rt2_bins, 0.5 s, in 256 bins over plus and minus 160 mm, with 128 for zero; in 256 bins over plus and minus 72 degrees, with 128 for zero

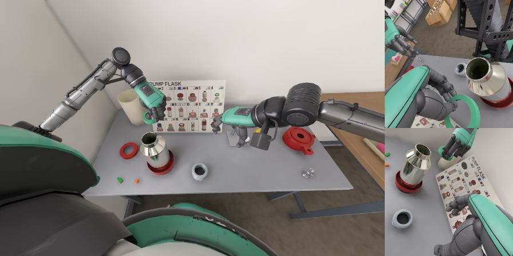R 368 0 986, 1 0 -100, 41 91 0, 70, tips 15 4 125, 23 90 126, 6 89 125, -10 40 66, -21 39 59. L 387 284 967, 4 -1 -100, 33 94 1, 4, tips 16 -35 124, 23 -55 125, 6 -53 125, -10 -41 59, -22 -41 54. Base. Head 19 48. Camera 106 26 1344, 58 22 -79, 32 -95 -2

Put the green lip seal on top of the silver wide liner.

0 128 128 128 128 128 128 69 128 128 128 128 128 128 128 128 128 128 128 128 128 128 128 57 98 142 128 127 121 255 128 128 128 128 128 128 128 128 128 128 128 128 128 128 128 128 128 128 128 128
